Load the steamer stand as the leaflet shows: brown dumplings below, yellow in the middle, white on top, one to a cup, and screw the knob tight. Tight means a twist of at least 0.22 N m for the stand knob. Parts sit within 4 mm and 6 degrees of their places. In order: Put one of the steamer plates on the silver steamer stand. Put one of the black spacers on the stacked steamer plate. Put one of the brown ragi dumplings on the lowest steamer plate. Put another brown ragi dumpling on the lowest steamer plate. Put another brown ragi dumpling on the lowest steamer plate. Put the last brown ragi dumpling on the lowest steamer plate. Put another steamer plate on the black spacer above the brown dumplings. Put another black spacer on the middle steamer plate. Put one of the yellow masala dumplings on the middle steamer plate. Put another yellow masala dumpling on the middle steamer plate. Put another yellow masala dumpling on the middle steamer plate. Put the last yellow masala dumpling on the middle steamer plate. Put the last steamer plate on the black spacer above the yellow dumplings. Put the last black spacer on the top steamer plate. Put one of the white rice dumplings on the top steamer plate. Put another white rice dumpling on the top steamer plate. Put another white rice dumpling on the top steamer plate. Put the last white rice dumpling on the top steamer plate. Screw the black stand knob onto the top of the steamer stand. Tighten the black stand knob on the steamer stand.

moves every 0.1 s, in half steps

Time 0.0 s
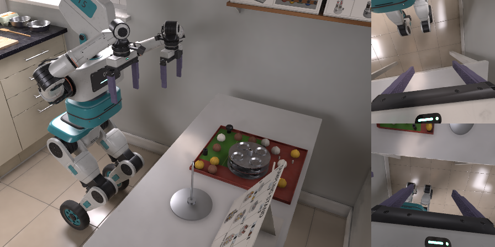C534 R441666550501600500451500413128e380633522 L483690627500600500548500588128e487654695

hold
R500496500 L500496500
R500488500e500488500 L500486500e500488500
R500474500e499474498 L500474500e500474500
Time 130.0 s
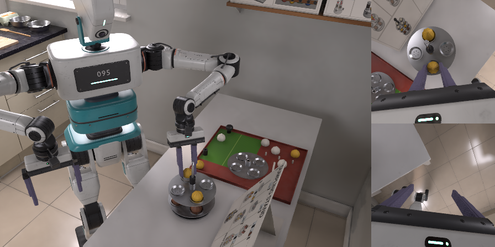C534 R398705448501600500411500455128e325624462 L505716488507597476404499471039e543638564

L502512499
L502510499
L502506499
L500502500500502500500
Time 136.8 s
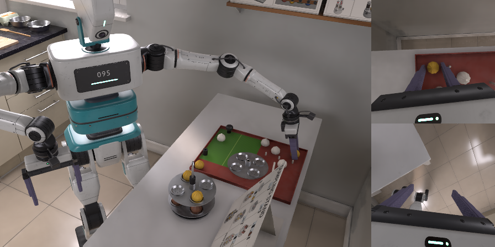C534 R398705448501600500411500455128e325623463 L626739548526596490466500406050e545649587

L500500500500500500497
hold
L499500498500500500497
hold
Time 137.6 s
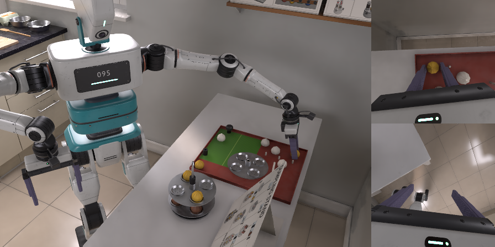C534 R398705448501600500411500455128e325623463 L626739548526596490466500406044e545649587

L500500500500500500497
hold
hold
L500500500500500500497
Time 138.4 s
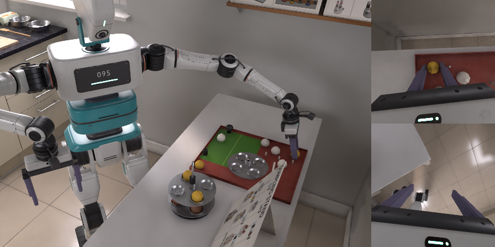C534 R398705448501600500411500455128e325623463 L626738548526596490466500406044e545649587

hold
L500500500500500500497
hold
hold
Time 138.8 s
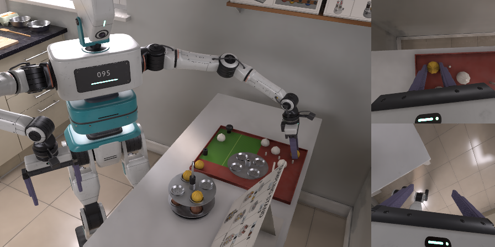C534 R398705448501600500411500455128e325623463 L626738548526596490466500406038e545649587

hold
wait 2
L500488500500500500496
L500474500500500500509
L498456501
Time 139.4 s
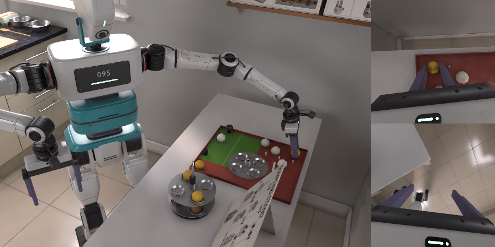C534 R398705448501600500411500455128e325623463 L626736548526596490466500406038e545647588

L498440501
L500432500
L499430498
L478430494500498500500
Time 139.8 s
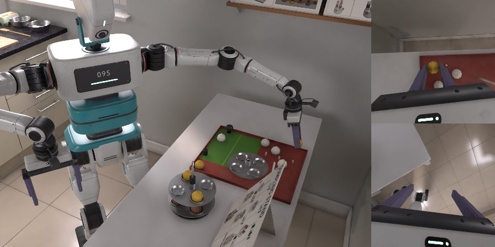C534 R398705448501600500411500455128e325623463 L626722548526596490466500406039e545642593

L454432484500496500500
L428450473501492502500
L411474463500490503500
L404486459500488503500
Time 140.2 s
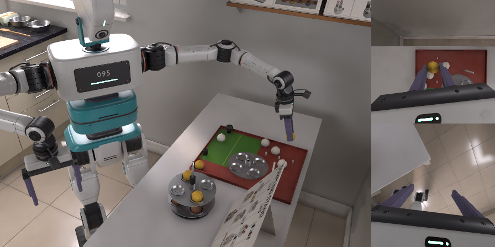C534 R398705448501600500411500455128e325623463 L612711543527596492471500404039e543639604

L399488462500488503500
L396488462501488502500
L396488462501488502500
L399490462500490503500
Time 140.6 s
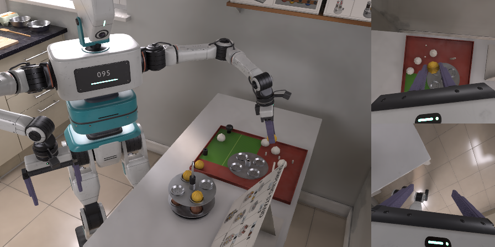C534 R398705449501600500411500455128e326623463 L593708535528596494479500402039e542639608

L399490462500490503500
Re498500501 L399492462500488503500e508490477
L398492461500488503500
L396490459501488502500
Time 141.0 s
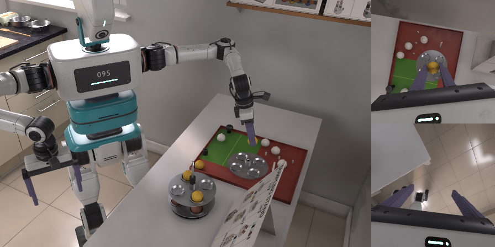C534 R398705448501600500411500455128e325623463 L568705526528596495488499401039e543638604

L396490459502490503500
L398484458501490502500
L396480459501488502500e508480433
L398482461500488503500
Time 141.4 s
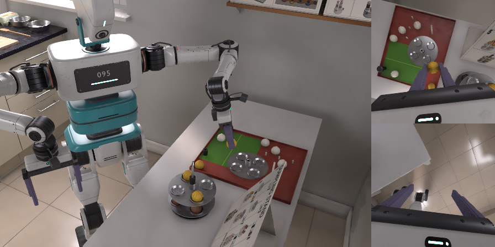C534 R398705448501600500411500455128e326623463 L545701517528596499497500400039e545635590

L399486459500488503500
L399490459501488502500
L402490460500490500500e487478406
L404488456500490500500
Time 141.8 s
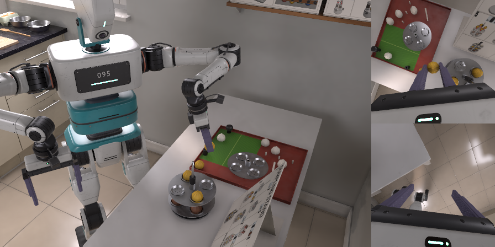C534 R398705448501600500411500455128e325623463 L523698508528596501505500400039e544630570

L408488451500488503500
L413490442500486503500
L421492431500484500500
L431496419500484500500
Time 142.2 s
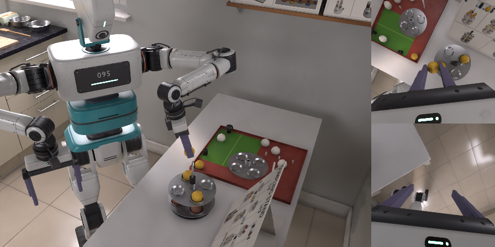C534 R398705448500600500411500455128e326623463 L506696498528596504514500401039e535628547

L443502411498484501500
L464518410498486501500
L486534416497488500500
L499550441497492500500e470520465
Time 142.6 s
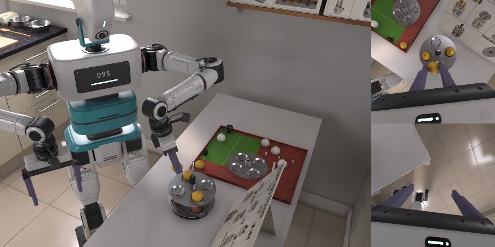C534 R398705448501600500411500455128e325623463 L495698478527596508526501404039e523630530

L505556466
L507552485
L503544498
L503534500
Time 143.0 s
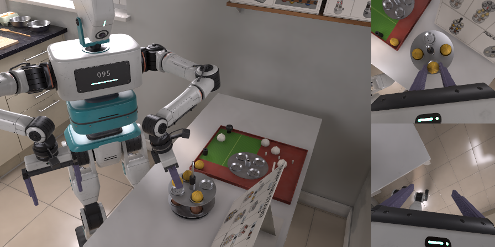C534 R398705448501600500411500455128e325623463 L496711472527596508529500404039e520635527

L501526502
L501516502
hold
hold
